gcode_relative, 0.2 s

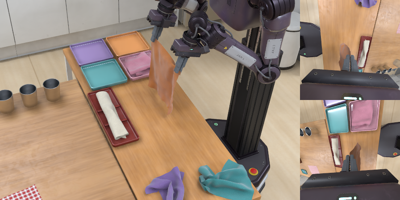R 370 -111 269, 32 0 -95, -95 0 -32, 2. L 372 107 265, 32 0 -95, 95 0 32, 2. Base. Camera 1067 1300 1339, -33 -67 -67, -91 42 3

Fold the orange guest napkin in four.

T1 G91 G1 X0.0 Y0.0 Z0.0 A0.0 B0.0 C0.0 S0.4
T2 G91 G1 X0.0 Y0.0 Z0.0 A0.0 B0.0 C0.0 S4.5
